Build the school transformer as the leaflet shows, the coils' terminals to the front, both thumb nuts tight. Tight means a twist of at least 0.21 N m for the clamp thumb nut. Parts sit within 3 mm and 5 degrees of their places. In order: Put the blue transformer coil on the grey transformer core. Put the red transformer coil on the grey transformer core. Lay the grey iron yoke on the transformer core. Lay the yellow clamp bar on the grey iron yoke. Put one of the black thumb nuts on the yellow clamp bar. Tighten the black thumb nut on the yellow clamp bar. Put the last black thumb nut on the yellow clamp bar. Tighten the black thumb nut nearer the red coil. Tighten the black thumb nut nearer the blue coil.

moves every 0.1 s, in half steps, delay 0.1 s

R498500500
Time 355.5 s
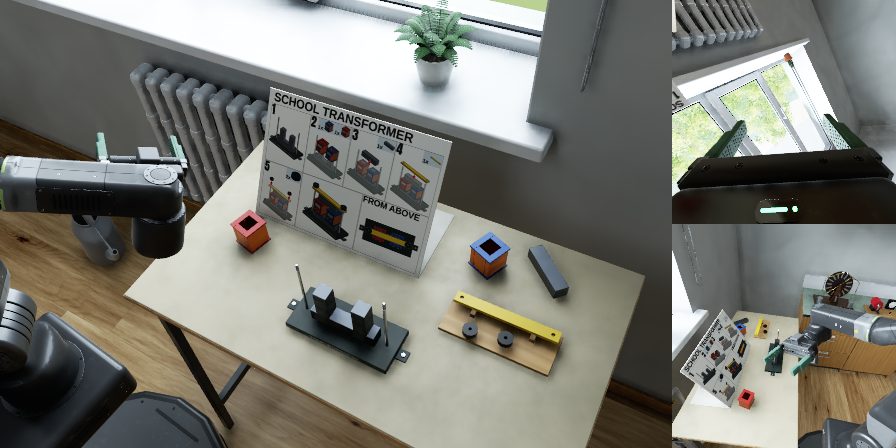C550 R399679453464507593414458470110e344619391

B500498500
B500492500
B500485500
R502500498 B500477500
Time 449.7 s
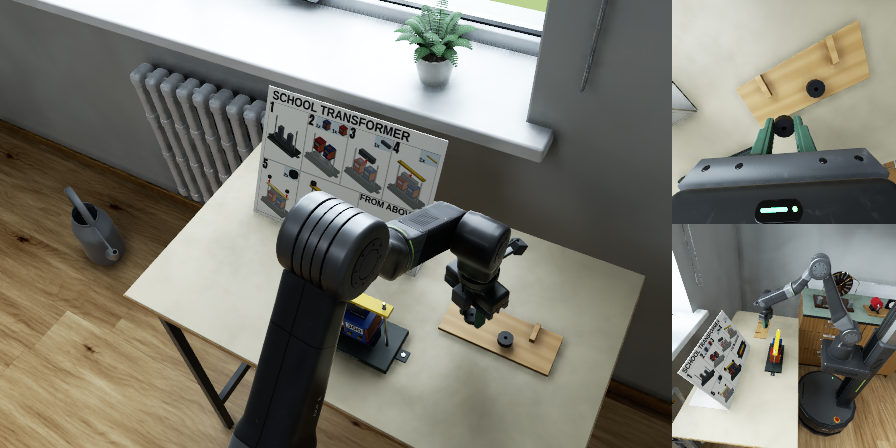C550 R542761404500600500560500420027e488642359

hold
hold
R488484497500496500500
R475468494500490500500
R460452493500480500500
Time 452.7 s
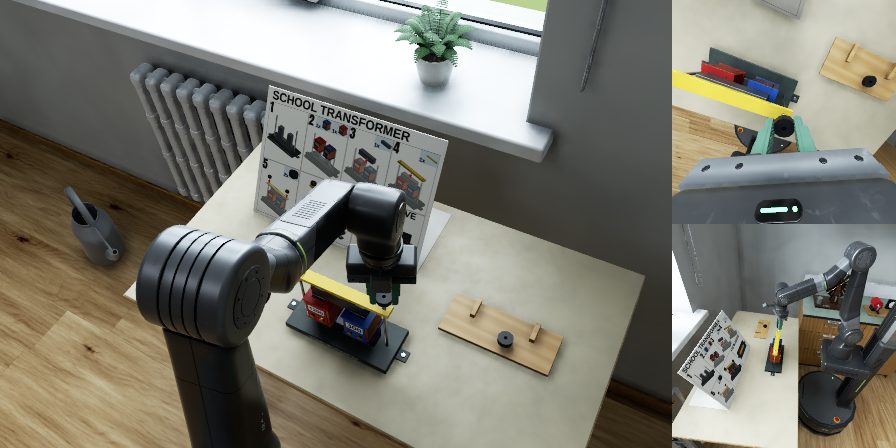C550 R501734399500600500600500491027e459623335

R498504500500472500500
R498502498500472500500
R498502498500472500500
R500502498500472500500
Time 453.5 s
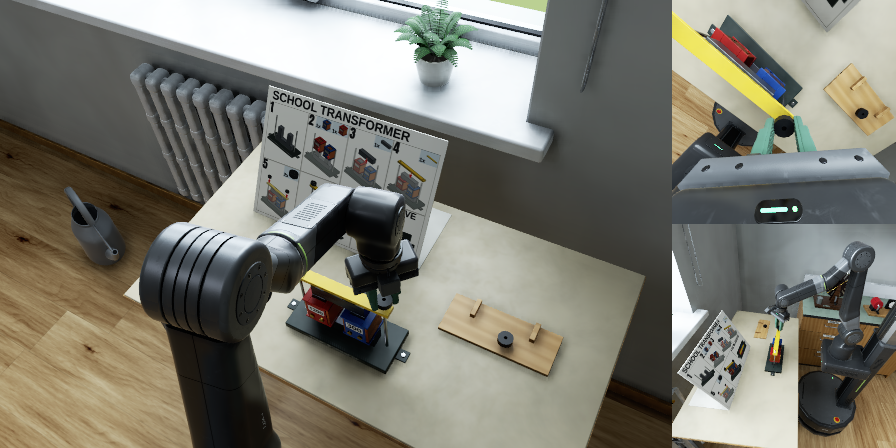C550 R501737399500600499595500533027e460624336

hold
R500506498
R498514498
R500514498
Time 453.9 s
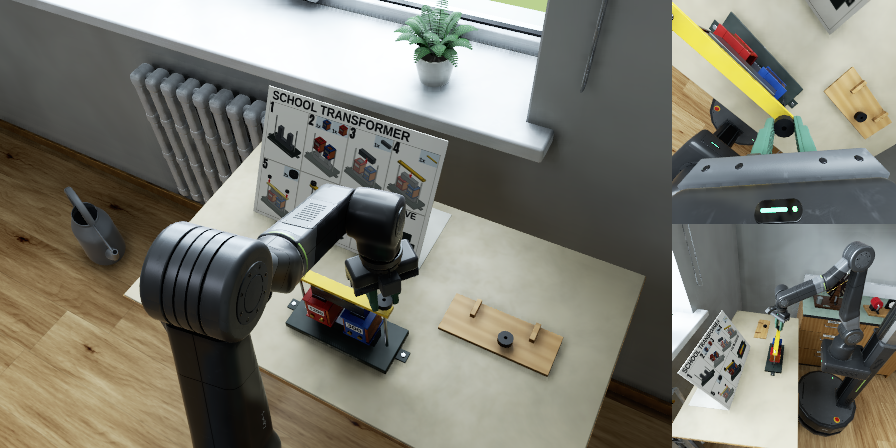C550 R501737399500600500594500533027e460624337

R500508500502504500500
R500502498502530500500
R500502498500562500500
R500502498500584500500
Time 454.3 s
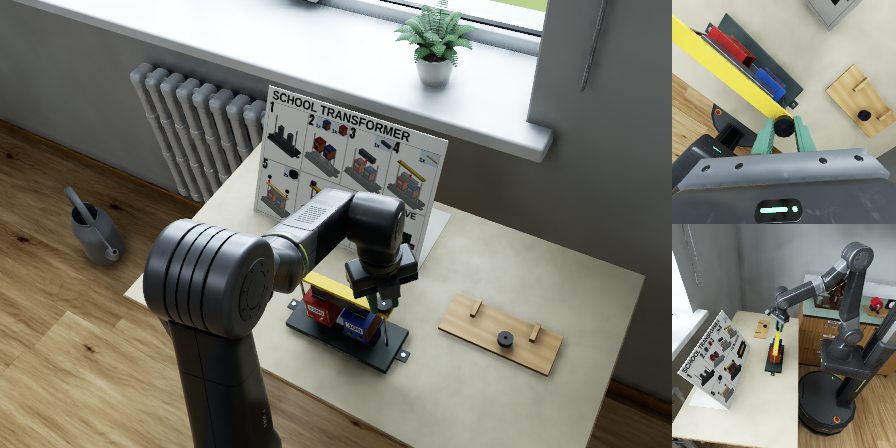C550 R501739399500600500597500524027e460624338

R500502498500596500500
R500502498500600500500
R500502498500600500500
R500502498500600500500
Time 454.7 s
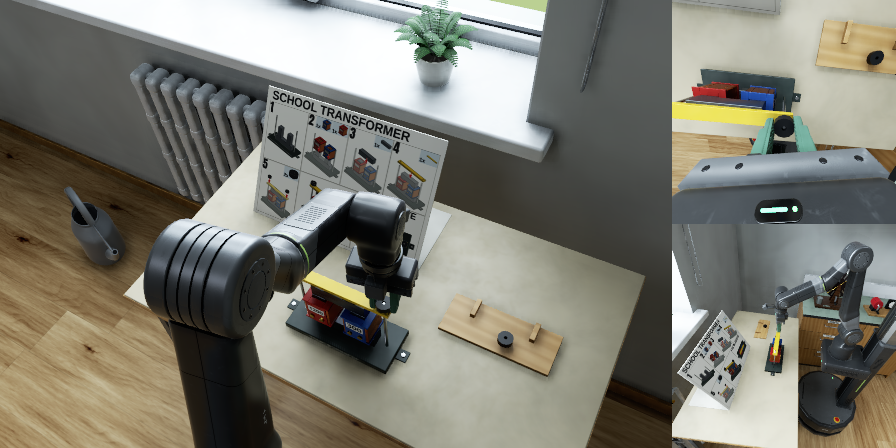C550 R501739399500600500586500449027e460624338

R500502498500600500500
R498502498500600500500
R498502500500602500500
R498502500500602500500
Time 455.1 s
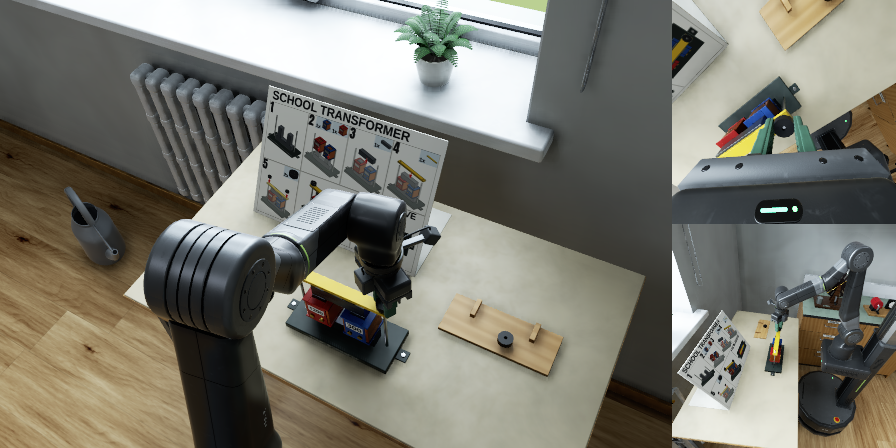C550 R501739398500600500537500407027e460624337

R498502500500600500500
R498502500500600500500
R498502500500600500500
R498502500500600500500
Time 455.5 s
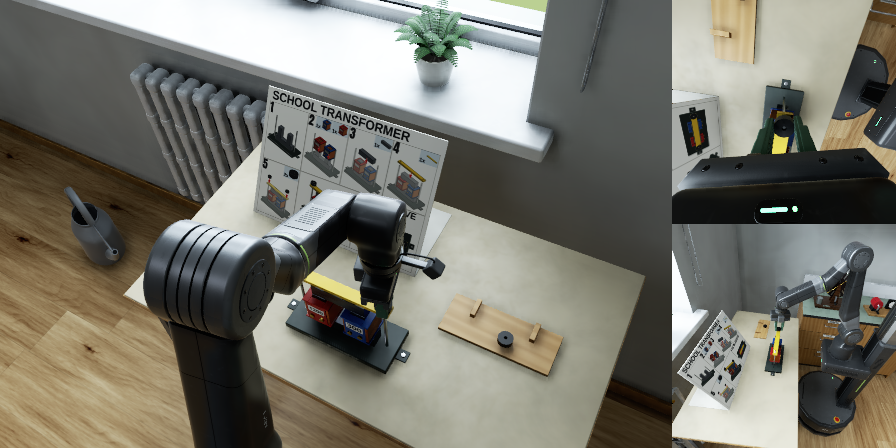C550 R501739398500600500453500411027e460624337

R498500502500602500500
R500500502500602500500
R500500502500598500500
R500500502500590500500
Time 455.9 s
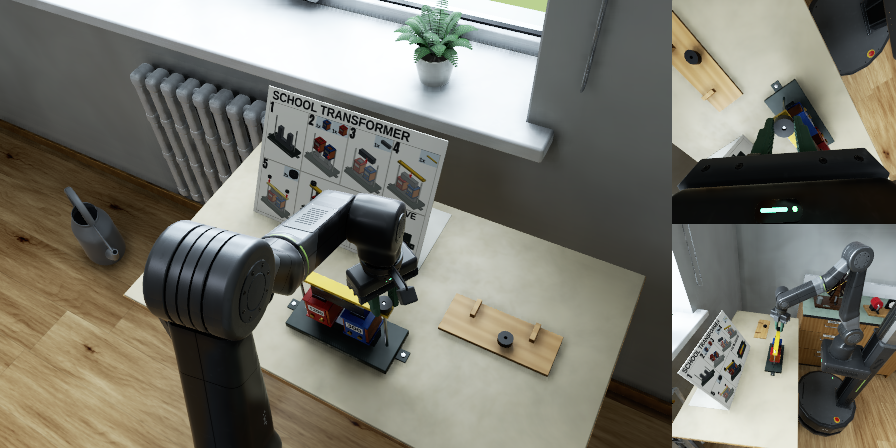C550 R501739398500600500405500468027e460624337

R500500502500576500500
R500500502500544500500
R500500502500516500500
hold
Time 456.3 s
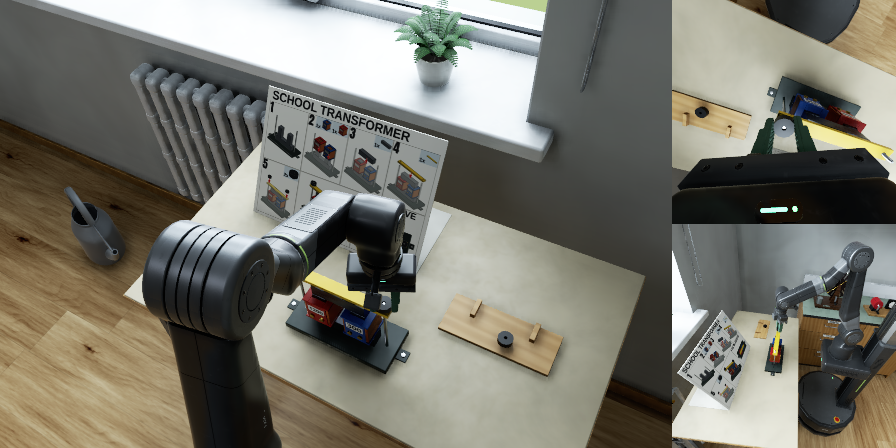C550 R501739398500600500401500511027e460624337

hold
R500500502500500500515
R500500502500500500509
hold
hold
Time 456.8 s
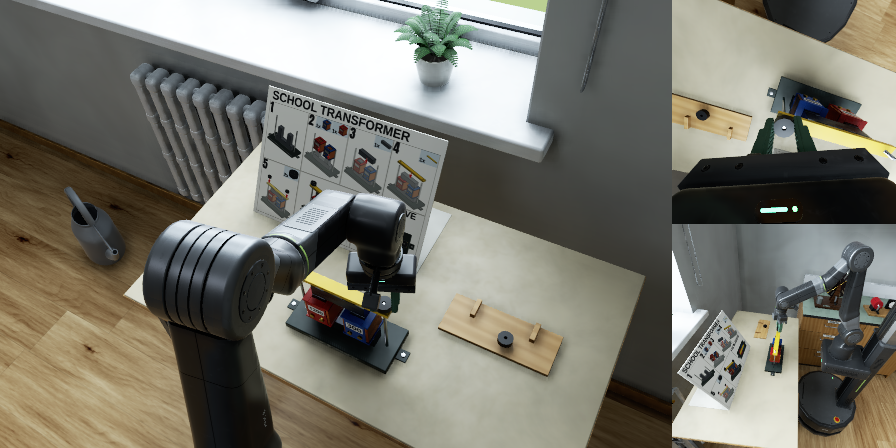C550 R501739398500600500401500513042e460624337

hold
hold
R500500498500494500500
R500500498500466500500
